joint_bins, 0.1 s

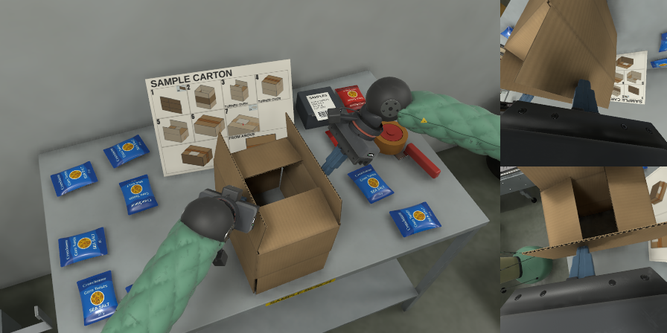R joints 85 32 -74 87 -77 77 -36, 876 -17 313, 0 52 -85, 100 0 0, 0. L joints 89 55 -84 106 83 -50 9, 868 196 314, 51 -49 -71, 70 72 1, 0. Torso joints 637. Base. Camera 396 385 1110, 55 -25 -80, -39 -92 2

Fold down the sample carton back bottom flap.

128 128 128 128 128 128 128 0 128 128 128 128 128 128 128 0 128 128 128 128
